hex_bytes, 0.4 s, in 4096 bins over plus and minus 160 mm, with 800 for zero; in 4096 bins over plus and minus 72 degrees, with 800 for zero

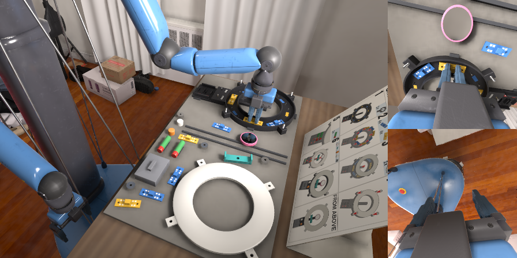R -370 839 416, 0 100 0, -47 0 -88, 94. L 224 591 688, 0 100 0, -92 0 39, 13. Base. Camera 1393, 2 69 73, 100 -3 0

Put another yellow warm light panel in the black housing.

8008008008008008000008077F287E800800800FFF800800800
